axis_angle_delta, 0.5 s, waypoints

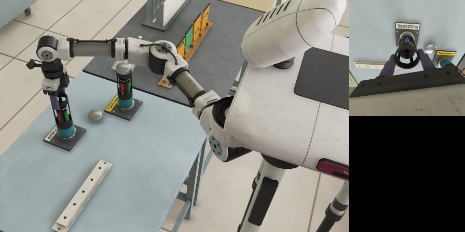R 872 -59 202, 0 0 -100, 26 -97 0, 59. Base. Camera 152 759 1205, 23 -66 -72, -93 -37 5

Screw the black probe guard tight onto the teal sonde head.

position: 0.0 0.0 0.1; rotation: 0.00 0.00 -1.00 59.8; gripper: 5.0
base: 0.0 0.0 0.0
